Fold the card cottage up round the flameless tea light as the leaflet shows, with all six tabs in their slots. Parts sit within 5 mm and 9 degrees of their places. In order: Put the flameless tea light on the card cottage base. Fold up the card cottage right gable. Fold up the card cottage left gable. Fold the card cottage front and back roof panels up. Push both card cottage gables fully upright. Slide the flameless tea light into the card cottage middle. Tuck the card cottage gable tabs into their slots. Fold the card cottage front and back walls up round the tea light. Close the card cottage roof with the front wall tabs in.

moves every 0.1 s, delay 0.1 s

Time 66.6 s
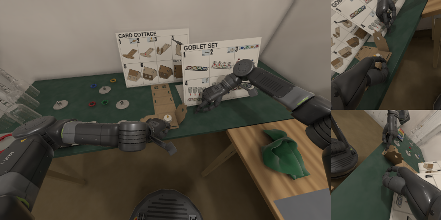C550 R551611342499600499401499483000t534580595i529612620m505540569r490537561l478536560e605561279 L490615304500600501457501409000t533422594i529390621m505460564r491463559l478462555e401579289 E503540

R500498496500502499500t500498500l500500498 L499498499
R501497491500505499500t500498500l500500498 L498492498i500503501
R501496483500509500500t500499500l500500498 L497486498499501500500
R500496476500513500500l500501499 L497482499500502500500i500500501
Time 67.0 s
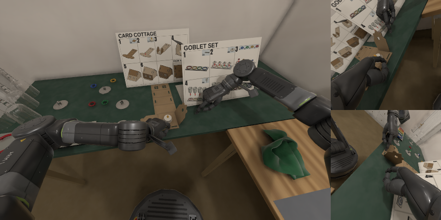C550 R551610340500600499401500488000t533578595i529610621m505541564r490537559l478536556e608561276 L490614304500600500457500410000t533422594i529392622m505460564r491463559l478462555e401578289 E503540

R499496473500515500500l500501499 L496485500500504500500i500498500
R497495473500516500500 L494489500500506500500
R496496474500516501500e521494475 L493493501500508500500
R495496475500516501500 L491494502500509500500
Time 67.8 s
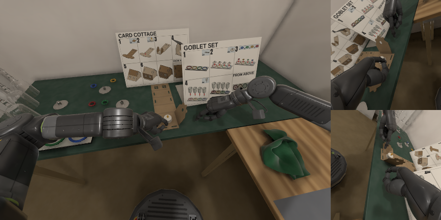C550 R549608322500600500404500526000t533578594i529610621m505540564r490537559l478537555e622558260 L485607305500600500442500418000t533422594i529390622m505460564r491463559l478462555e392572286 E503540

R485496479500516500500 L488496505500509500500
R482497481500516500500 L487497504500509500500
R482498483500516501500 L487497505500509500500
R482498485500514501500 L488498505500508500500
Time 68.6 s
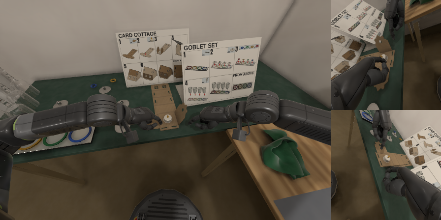C550 R537606309499600500421499562000t533578594i529610621m505540564r490537559l478537555e624557256 L477605309500600500426500433000t533422594i529390622m505460564r491463559l478462555e381567277 E503540

hold
hold
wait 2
Lt500507508i498500500
Lt497528524i493501501m501499503r500499501
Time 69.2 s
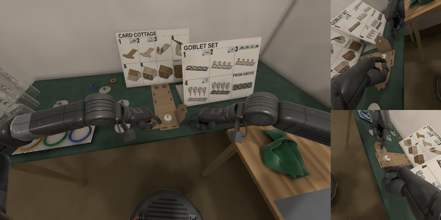C550 R537606309499600500422499562000t533578594i529610621m505540564r490537559l478537555e624557256 L476605310500600500426500433000t533423596i529390622m505460564r491463559l478462555e381567277 E503540

Lt491565532i491503502m501498507r500499503l500500501
Lt488572522i493504502m501499507r500498506l501500502
L500499499t487556507i493503501m500499506l500499504
Lt490529497i495502500m500498504
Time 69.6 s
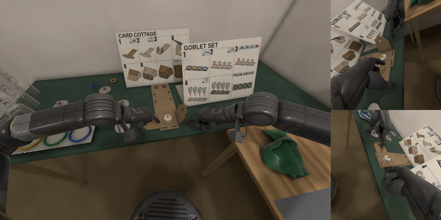C550 R537606309499600500422499562000t533578594i529610621m505540564r490537559l478537555e624557256 L476605310500600500426500433053t522495627i519394624m506459572r491461564l479462557e381567277 E503540

Lt493518496
Lr500499502l501499502
hold
hold
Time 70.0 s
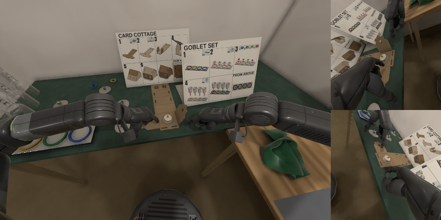C550 R537606309499600500422499562000t533578594i529610621m505540564r490537559l478537555e624557256 L476605310500600500426500433071t515512623i515395623m506457574r491460566l479461560e381567277 E503540

R497499496500502500500 L499500501500502500500t500492501i499511502
R493499494500505500500 L498501503500504500500t500486502i499517500
R488499491500507500500 L496502505500507500500t500485499i500517495
R486499490500509500500e494500510 L495503506500509500500t500488494i500513488
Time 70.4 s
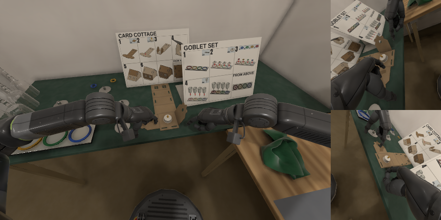C550 R536607308499600500425499566000t533578594i529610621m505540564r490537559l478537555e624557257 L476606310500600500423500436054t515502625i515409624m506457574r491459566l479461560e381567277 E503540

R485499490500510500500e493499512 L494503507500509500500t500490488i501511484
R486499492500511500500 L495503508500509500500t501489484i501506490
R485499494500511500500 L494503508500509500500t500495491i501503495
R484499495500511500500 L494503508500510500500t500494493i500502499
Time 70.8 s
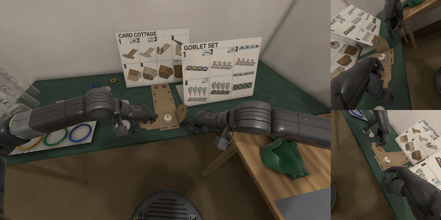C550 R530606304499600500434499575000t533578594i529610621m505540564r490537559l478537555e622557261 L474607314500600500416500446032t516487611i516422609m506457574r491459566l479461560e380567275 E503540

R483499496500510500500 L494503508500510500500t499499500i500501499r499500499l500500499
R483499496500510499500 L495503508501510500500t500498498r499500500
R484500496500511499500 L495503508501509500500t500499500i500502499
R484500495500511500500 L495501508500509500500t501496499i501505499m500500498r500500498l500500499
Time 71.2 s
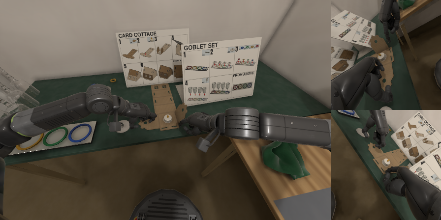C550 R523607303499600500447500585000t533578594i529610621m505540564r490537559l478537555e614559271 L472609317500600501409500459028t515483608i516424608m506457574r490460566l479461559e379567275 E503540

R483501496500510500500 L495501508500509500500t500501500i500501500m500500501r501500500l500500501
R482501499500510500500 L496502508500510500500t501497499i500501500m500500499r500500499l501500500
R482502502500511500500 L496503507500509500500t500501499i499497501m500500501r500500501l500500501
R482502504500511500500 L495502507500509500500i500498500
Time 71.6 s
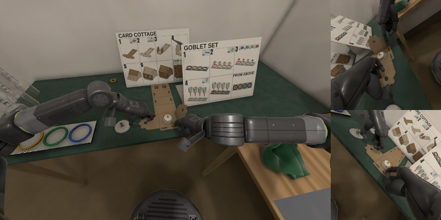C550 R516607303499600500460500592000t533578594i529610621m505540564r490537559l478537555e605562279 L470610321500600500404500471025t516481607i516426607m506457574r490460565l479461559e380567276 E503540

R483502506501510500500 L495502507500509500500
R485502507501508500500e476501517 L496501507500508500500e503498504
R489501506500506500500 L497501505500506500500
R492501504500505500500 L498500504501504500500
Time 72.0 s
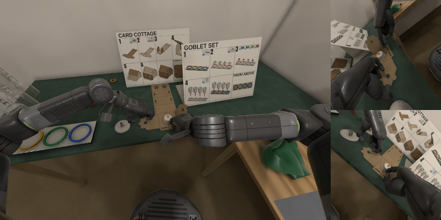C550 R510608305499600500471499596000t533578594i529610621m505540564r490537559l478537555e597563285 L468611324500600500402500481027t516483607i516424607m506457574r490460566l478461560e381567277 E503540

R496506502
R499513500 L500499500
R501515500
R501513499
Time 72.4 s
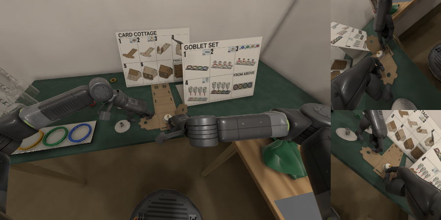C550 R509612306499600500473500596000t533578594i529610621m505540564r490537559l478537555e595566286 L468611324500600501401500483027t516483607i516424607m506457574r490460566l478461560e381567277 E503540

R500508499
R500505498
hold
hold
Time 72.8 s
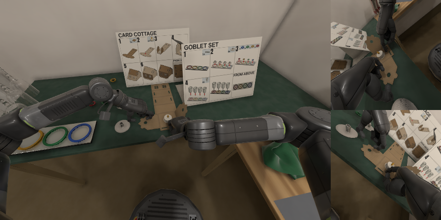C550 R509615306499600501473499596000t533578594i529611621m505540564r490537559l478537555e595567285 L468611324500600501401500483027t516483607i516424607m506457574r490460566l478461560e381567277 E503540

R501501499
hold
Ri500499501
Li501502501
Ri500498501
R501501499499500499500i501499500 Li502504499
Ri501500500 Li502504499
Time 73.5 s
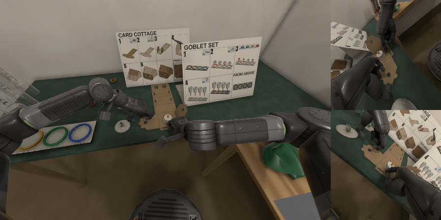C550 R509615306498600501473498596000t533578594i529610622m505540564r490537559l478537555e595567285 L468611324500600501401500483026t516483607i517426608m506457574r490460566l478461560e381567277 E503540

Ri500499500 Li502504499
Ri500498500 Li501504499
Li501504499
Li501504499
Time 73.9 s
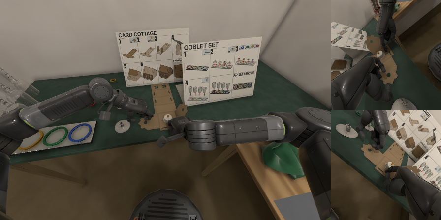C550 R509615306499600501473498596000t533578594i529611621m505540564r490537559l478537555e595567285 L468611324500600501401500483024t516483607i519431607m506457574r490460566l478461560e381567277 E503540

Li501504498
Ri500497501 Li501504498
Li501504498
Ri499496502 Li501504498
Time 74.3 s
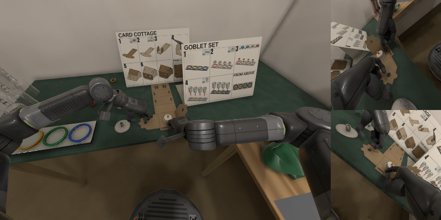C550 R509615306499600501473499596000t533578594i529610621m505540564r490537559l478537555e595567285 L468611324500600501401500483021t516483607i521436604m506457574r490460566l478461560e381567277 E503540

Li501504498
hold
L500502499i500503498
L500506500i500503498
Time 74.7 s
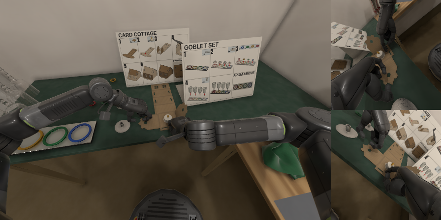C550 R509615306499600501473498596000t533578594i529610621m505540564r490537559l478537555e595567285 L468611324500600501401500483019t516483607i522440602m506457574r490460566l478461560e381567277 E503540

L500509500i500503498
L500509500i500503498
L500508500i500503498
L500508500i500503498
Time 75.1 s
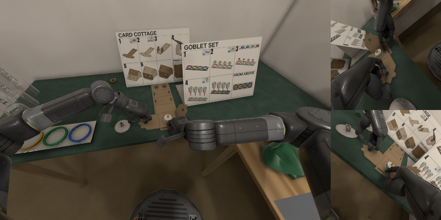C550 R509615306499600501473498596000t533578594i529610621m505540564r490537559l478537555e595567285 L467615324500600501401500483017t516483607i522444599m506457574r490460566l478461560e382569276 E503540

L500507499i500503498
L501506498i500503497
L502503499i500503497
L503502499i500503497
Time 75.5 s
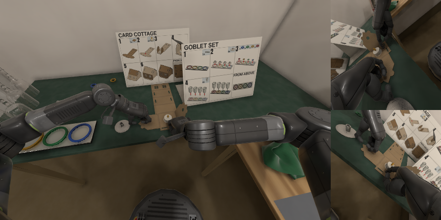C550 R509615306499600501473498596000t533578594i529610621m505540564r490537559l478537555e595567285 L468618324500600501401500483015t516483607i522448596m506457574r490460566l478461560e382570276 E503540

L503501500i500503497
Ri500497501 L503500499
L504500499i500502497
L505500499i500502498
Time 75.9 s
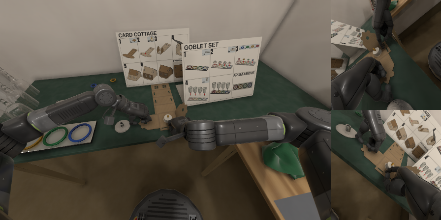C550 R509615306499600501473498596000t533578594i529610621m505540564r490537559l478537555e595567285 L468618325500600501401500483014t516483606i522451593m506457574r490460566l478461560e382570277 E503540

Li500502498
L503500500i500502499
L503500500i500502499
Li500502499
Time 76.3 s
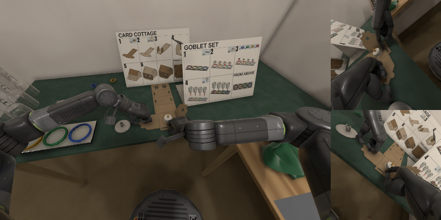C550 R509615306499600501473498596000t533578594i529610621m505540564r490537559l478537555e595567285 L469618325500600501401500483013t516483607i522453591m506457574r490460566l478461560e383570277 E503540

L503498499t500499500i500502499
L503497499i500502498
L503495499i499502498
L502493499i500502498
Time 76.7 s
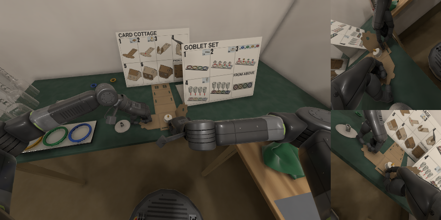C550 R509615306499600501474498596000t533578594i528610621m505540564r490537559l478537555e595567285 L470618325500600501401500483012t516484607i521456589m506457574r490460566l478461560e383570278 E503540

L502490499i499502498
Ri501498501 L502489499
L502492499i499502499
L502495499i500502499
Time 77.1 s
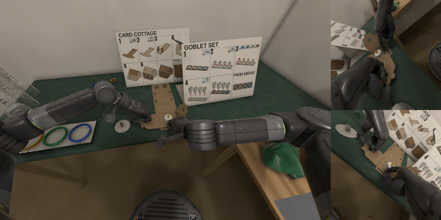C550 R509615306499600501474498596000t533578594i528610621m505540564r490537559l478537555e595567285 L470615325500600501401500483011t516483607i521458587m506457574r490460566l478461560e383569278 E503540

Li500502499
Li500502498
Ri501498501 Li500502498
L502495499i500502498
L503490499i500502498
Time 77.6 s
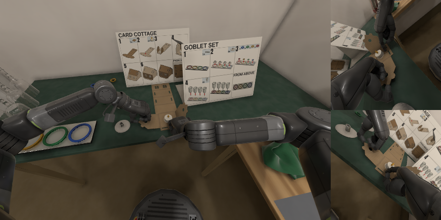C550 R509615306499600501474498596000t533578594i528610622m505540564r490537559l478537555e595567285 L470615325500600501401500483009t516483607i520461585m506457574r490460566l478461560e383569278 E503540

L504485499
Ri502498501 L506482500i500502498
L508481501500500501500i499502498
Ri501499500 L509481501499500502500
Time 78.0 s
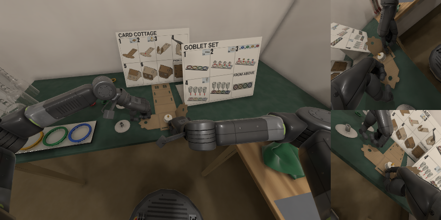C550 R509615306499600501474498596000t533578594i529610622m505540564r490537559l478537555e595567285 L471609325500600501401500483007t516483607i520464583m506457574r490460566l478461560e384568279 E503540

Ri501498500 L510482501499500503500i499502498
L511483500499500504500i500502498
Ri500498500 L513484500500500505500e513487514
L514485500499500505500i500502498
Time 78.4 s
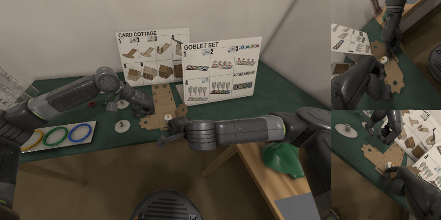C550 R509615306499600501474498596000t533578594i530610621m505540564r490537559l478537555e595567285 L476602325495600499402495483006t516482607i520466580m506457574r490460566l478461560e388564284 E503540

Ri500498501 L515486501499500505500
L516487502499500506500
L517489502499500508500
L518492502499500510500
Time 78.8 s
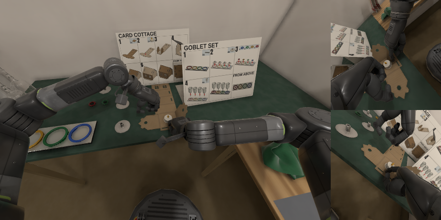C550 R509615306499600501474498596000t533578594i529610621m505540564r490537559l478537555e595567285 L480598326488599498402488483005t516482607i519468578m506457574r490460566l478461560e394561289 E503540

L519494503499500510500
Ri500498501 L519494503499500510500
L519495502498500510500
L519496503498500512500
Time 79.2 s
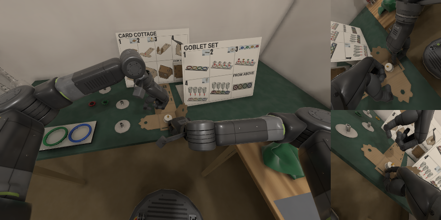C550 R509615306499600501473498596000t533578594i529610621m505540564r490537559l478537555e595567285 L487596327475597496405475483005t516482607i519468578m506457574r490460566l478461560e404556296 E503540

L520498504498500512500
L520500504498500513500
L519502503498500513500
Ri499497501 L518504503499500513500
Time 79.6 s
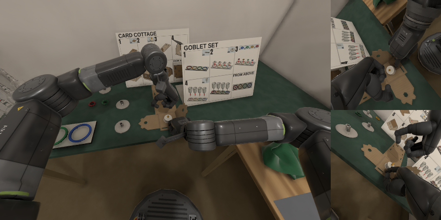C550 R509615306499600501473498596000t533578594i529610621m505540564r490537559l478537555e595567285 L495596329457590492411456485005t516482607i519468578m506457574r490460566l478461560e423551303 E503540

L516505503499500512500
L514506503498500511500
L510506501499500508500
L507504500499500505500
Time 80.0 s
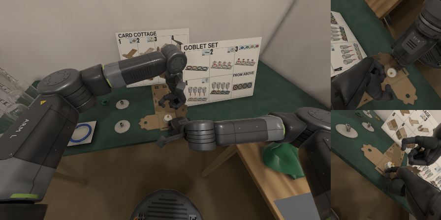C550 R509615306499600501473498596000t533578594i529610621m505540564r490537559l478537555e595567285 L500598330444582490419443486005t516482607i519468578m506457574r490460566l478461560e436549305 E503540

L503501499500500503500
hold
hold
hold
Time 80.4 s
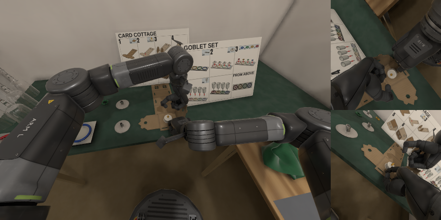C550 R508615306499600501473498596000t533578594i529610621m505540564r490537559l478537555e595567285 L501599330442581490421441486005t516482607i519468578m506457574r490460566l478461560e438549305 E503540

R500493496 L494497499501501497500
R501485493499499499500 L488494498501501495500e480497499
R502478490499493500500 L481489496501501492500
R504478489500488500500i500501499 L478485495501502490500
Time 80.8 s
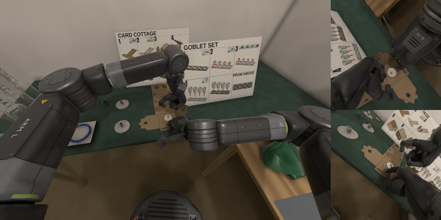C550 R509612304499600501472499596000t533578594i528607622m505540564r490537559l478537555e594566285 L498597330445583492418444486005t516482607i519468578m506457574r490460566l478461560e434549305 E503540

R507482489500485500500i500502499 L477484495502502489500
R508488491500486500500 L478487496501502490500
R507493494500489500500 L483491498501501493500
R505497496500493500500e511493492 L488494499500501495500
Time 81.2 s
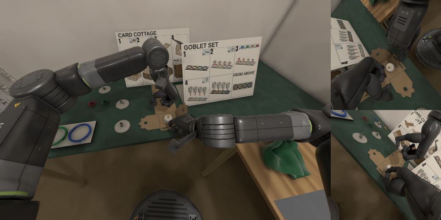C550 R512605301499600501454499589000t533578594i528609621m505540564r490537559l478537555e603561281 L490592328458590495410457488005t516482607i519468578m506457574r490460566l478461560e418549302 E503540

Re506495496
L497498499500500499500
hold
R500499499
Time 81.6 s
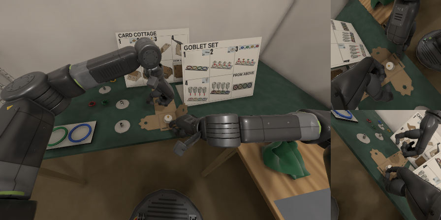C550 R513605300499600500451499587000t533578594i528609621m505540564r490537559l478537555e604560280 L488592329460591495409460488005t516482607i519468578m506457574r490460566l478461560e415549301 E503540

hold
Li500499503
Li501499504
hold
Li501499504
Li501498504
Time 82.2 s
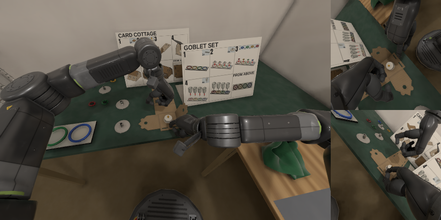C550 R513605300499600500451499587000t533578594i528609621m505540564r490537559l478537555e604560280 L488592329460591495409459488006t516482607i520467582m506457574r490460566l478461560e415549301 E503540

hold
Li500498504
hold
Li500498504
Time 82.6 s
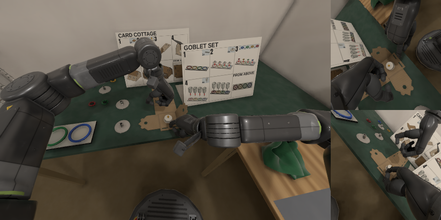C550 R513605300499600500451499587000t533578594i528609621m505540564r490537559l478537555e604560280 L488592329460591495409459488007t516482607i521465587m506457574r490460566l478461560e415549301 E503540

Li500498504
hold
Li500498504
Li500498503
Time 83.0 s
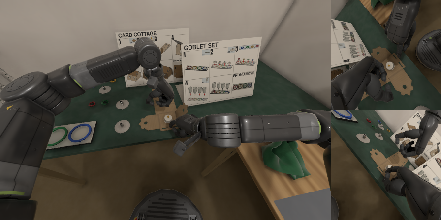C550 R513605300499600500451499587000t533578594i528609621m505540564r490537559l478537555e604560280 L488592329460591495409459488008t516482607i521463591m506457574r490460566l478461560e415549301 E503540

Li500497503
Rt500494508i500500501m500499505 Li500497503
Rt497473524i498499502m500500524r500501501 Li500497503
Rt490436532i496497503m500526553l501500501 L500499499i500497503
